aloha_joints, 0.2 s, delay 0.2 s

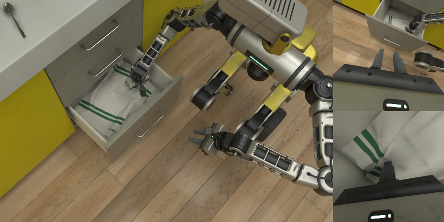R joints -8 43 -19 75 31 -63 -65, 263 -462 169, -5 -21 -98, 97 -25 0, 0. L joints 82 42 -92 118 84 -41 -3, 398 -12 560, 14 -70 -70, -98 -20 0, 28. Torso joints 7. Camera 829 137 1765, -33 -22 -92, -68 73 6
[1.439, 0.737, -1.611, 2.062, 1.466, -0.711, -0.059, 0.25, -0.147, 0.749, -0.327, 1.313, 0.539, -1.092, -1.136, 0.00, 0.007]

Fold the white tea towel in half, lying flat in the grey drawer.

[1.439, 0.737, -1.611, 2.062, 1.466, -0.711, -0.059, 0.25, -0.155, 0.758, -0.322, 1.332, 0.542, -1.102, -1.130, 0.20, 0.007]
